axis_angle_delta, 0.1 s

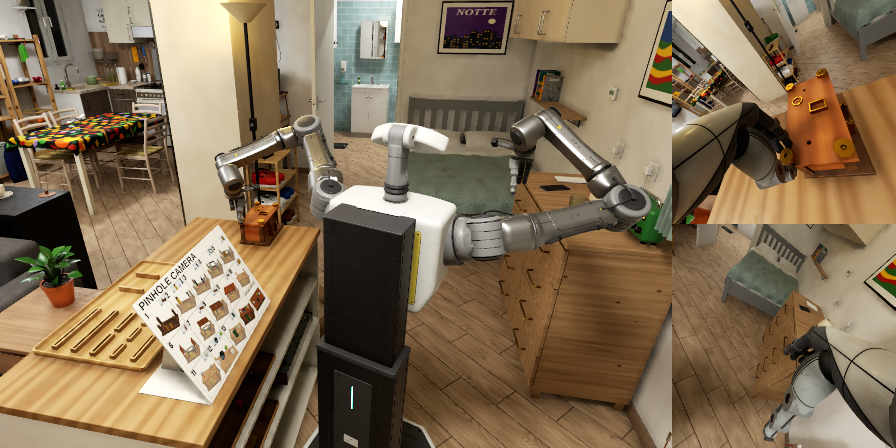R 546 -238 327, 0 0 -100, 100 0 0, 104, tips 9 -10 133, 25 112 135, 7 113 135, -11 113 131. L 219 712 118, 1 -1 -100, -74 -67 0, 27, tips 15 -30 134, 26 -72 135, 7 -73 136, -12 -46 61. Base. Camera -930 -368 808, 79 44 -42, 49 -87 0

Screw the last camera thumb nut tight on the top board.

right position: 0.0 0.0 0.0; rotation: 0.88 -0.47 0.12 0.1; thumb: 0.0 0.0 0.0
left position: 0.1 -0.1 0.0; rotation: 0.01 0.02 1.00 26.4; gripper: 2.7; thumb: 0.0 0.1 0.0; index: 0.0 0.0 0.0; middle: 0.0 0.0 0.0; ring: 0.0 0.1 0.6
base: 0.0 0.0 0.0
